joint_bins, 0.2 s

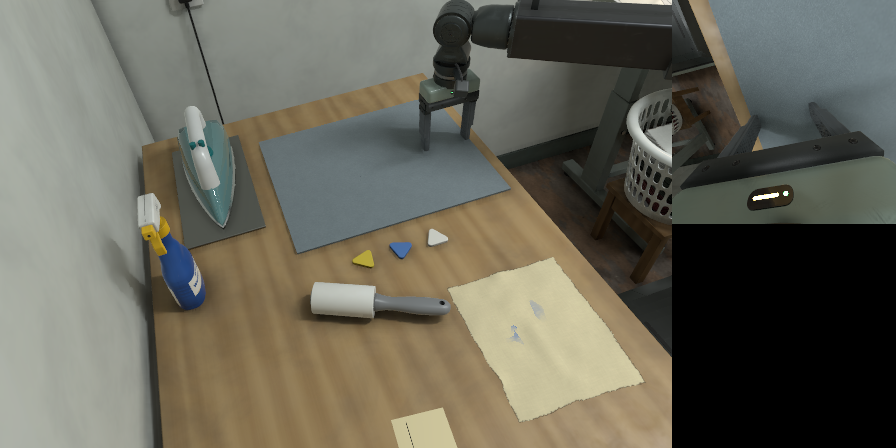R joints 37 226 0 -90 53, 645 -450 20, 0 0 -100, 100 0 0, 83. Torso joints 537. Camera 1074 332 709, -14 -67 -73, -95 30 -10

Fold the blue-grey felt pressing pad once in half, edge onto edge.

128 129 128 128 128 193 130
